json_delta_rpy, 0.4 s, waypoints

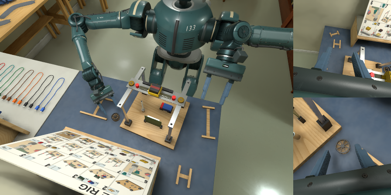R 493 -241 62, 39 51 -77, 79 -61 0, 60. L 464 199 346, 77 -6 -63, -8 -100 -1, 49. Base. Camera 775 105 805, -47 -22 -86, -32 94 -6

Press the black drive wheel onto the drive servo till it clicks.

{"right": {"position": {"x": 2.9, "y": 3.0, "z": -6.3}, "rotation": {"roll": 0.2, "pitch": -0.4, "yaw": 0.8}}, "left": {"position": {"x": -0.2, "y": -0.1, "z": 0.5}}}
